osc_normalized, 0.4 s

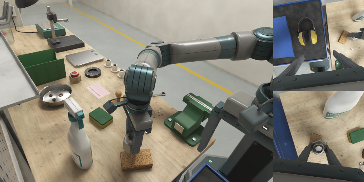R 678 -325 92, 1 0 -100, -34 -94 0, 55. L 632 -63 253, 0 0 -100, 0 -100 0, 128. Camera 937 -60 597, -55 -58 -61, -76 64 8

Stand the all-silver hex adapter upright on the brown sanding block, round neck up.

[-0.015, 0.085, -0.117, 0.000, 0.000, 0.000, 0.30, 0.000, 0.000, 0.000, 0.000, 0.000, 0.000, -1.00]
